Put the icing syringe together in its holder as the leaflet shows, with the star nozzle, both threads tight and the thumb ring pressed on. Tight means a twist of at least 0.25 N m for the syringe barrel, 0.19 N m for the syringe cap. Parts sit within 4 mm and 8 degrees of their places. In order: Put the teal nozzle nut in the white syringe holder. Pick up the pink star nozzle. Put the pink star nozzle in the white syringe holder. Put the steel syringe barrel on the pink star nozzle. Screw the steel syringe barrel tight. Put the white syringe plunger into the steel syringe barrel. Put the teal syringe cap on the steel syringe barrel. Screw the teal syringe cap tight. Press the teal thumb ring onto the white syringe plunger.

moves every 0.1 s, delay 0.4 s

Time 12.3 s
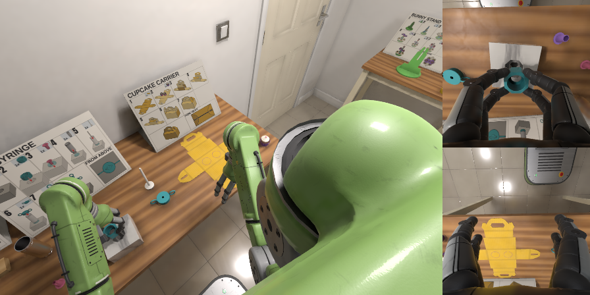C552 R513667341500600500427500432126t518426647i518574647m482574647r482426647e529630271 L409678304498600501422500437021t519518646i518481646m482481646r482519646e441639238

hold
hold
L499503499
L498508500500501500500
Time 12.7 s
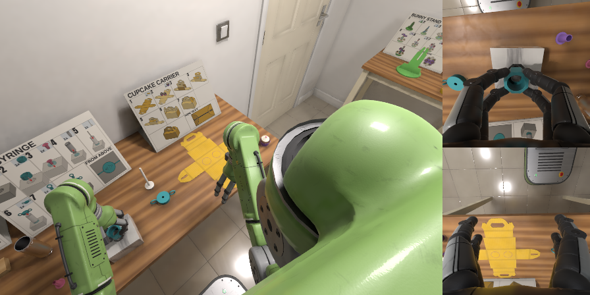C552 R513667342500600500427500432126t518426647i518574647m482574647r482426647e529630271 L411680303499600501419500442021t519518646i518481646m482481646r482519646e442640237

L498510499
L499509499
L499508499
L500508499
L500507498
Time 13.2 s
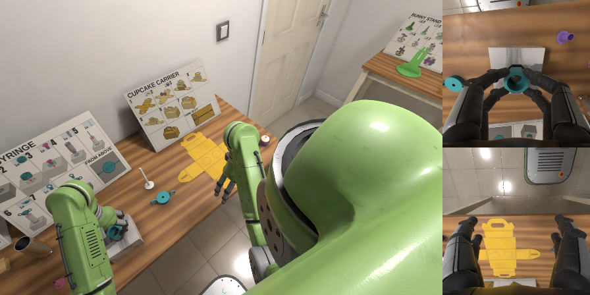C552 R513667342500600500427500432126t518426647i518574647m482574647r482426647e529630271 L410682304499600501418500443021t519518646i518481646m482481646r482519646e442640237

L499506498i501522491m501522490r501477490
Li501522491m501522491r501478491
hold
Li501522491m501522491r501478491
